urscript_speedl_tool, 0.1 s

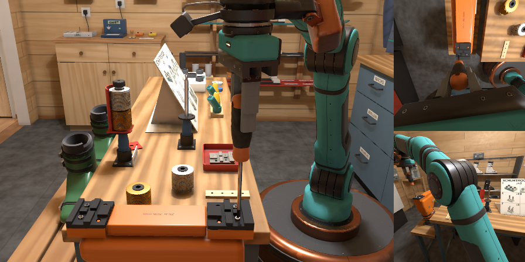R 68 174 482, 2 100 0, -21 1 98, 31. Camera 1292, 0 37 93, 100 -1 0

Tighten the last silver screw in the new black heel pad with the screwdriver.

speedl(in_tool([-0.039, 0.003, -0.031, -0.07, 0.09, -0.06]), a=5)
rq_move(205)
